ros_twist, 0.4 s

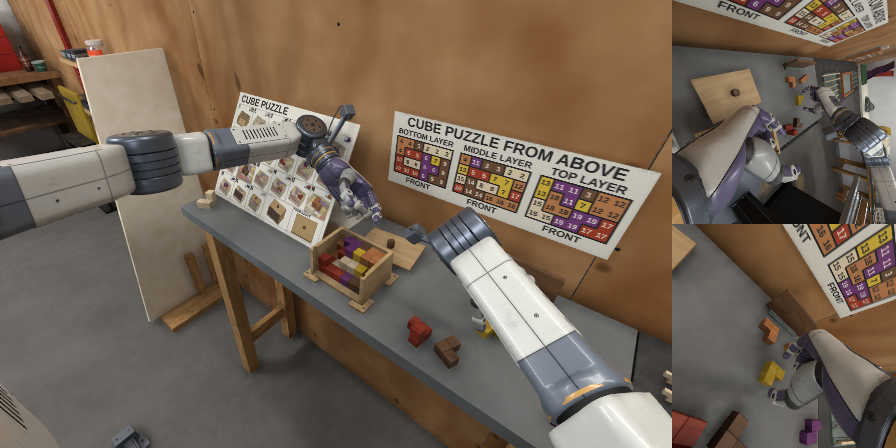R 665 -184 46, -5 -25 -97, 98 -20 1, 35, tips 15 12 124, 15 81 126, 6 44 74, -10 40 66, -22 39 60. L 634 80 165, -67 -74 -9, -60 46 66, 35, tips 15 -12 125, 15 -82 126, 6 -44 74, -10 -40 66, -21 -39 59. Camera 198 -224 516, 62 53 -59, 65 -76 0

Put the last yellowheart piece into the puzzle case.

right_twist: {linear: {x: -0.002, y: -0.002, z: -0.054}, angular: {x: 0.00, y: 0.02, z: -0.02}}
right_gripper: {position: 0.026}
right_thumb: {thumb_x: 0.001, thumb_y: 0.015, thumb_z: 0.000}
right_index: {index_x: 0.000, index_y: -0.013, index_z: 0.000}
right_middle: {middle_x: 0.000, middle_y: 0.000, middle_z: 0.000}
right_ring: {ring_x: 0.000, ring_y: 0.000, ring_z: 0.000}
right_little: {little_x: 0.000, little_y: 0.000, little_z: 0.000}
left_twist: {linear: {x: 0.000, y: 0.001, z: 0.000}, angular: {x: 0.00, y: 0.00, z: 0.00}}
left_gripper: {position: 0.035}
left_thumb: {thumb_x: 0.000, thumb_y: 0.000, thumb_z: 0.000}
left_index: {index_x: 0.000, index_y: 0.000, index_z: 0.000}
left_middle: {middle_x: 0.000, middle_y: 0.000, middle_z: 0.000}
left_ring: {ring_x: 0.000, ring_y: 0.000, ring_z: 0.000}
left_little: {little_x: 0.000, little_y: 0.000, little_z: 0.000}
